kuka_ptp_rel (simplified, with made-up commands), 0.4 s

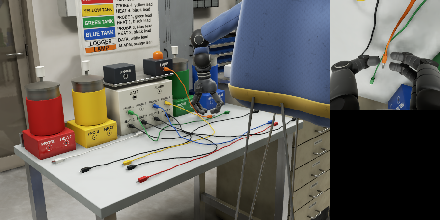R joints 82 58 -113 85 -65 -4 110, 706 -584 28, -7 -8 -99, 99 12 -8, 23, tips 0 -24 158, 15 22 160, -15 22 160. Torso joints 863. Base. Camera -270 896 575, 62 -73 -28, -77 -64 -3

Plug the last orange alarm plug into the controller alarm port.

PTP_REL {A1 -0.88, A2 -0.12, A3 -0.63, A4 -1.53, A5 2.28, A6 2.13, A7 -2.74}
GRIP(23.3)
SET_torso({t1 4.3})
